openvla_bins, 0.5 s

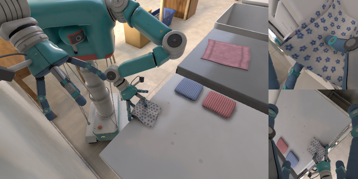R -132 13 323, 52 78 35, -44 -11 89, 126, tips 0 -73 123, 73 0 123, 0 73 124, -73 0 123. L 31 83 689, 60 73 32, 65 -21 -73, 52, tips 0 33 124, 96 0 108, 0 -33 123, -96 0 109. Camera 572, -6 -65 -76

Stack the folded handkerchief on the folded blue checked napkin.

128 128 128 128 128 128 255 128 128 128 128 128 128 128 128 128 128 128 128 141 128 113 127 129 128 105 128 128 128 128 128 128 128 128 128 128 128 128
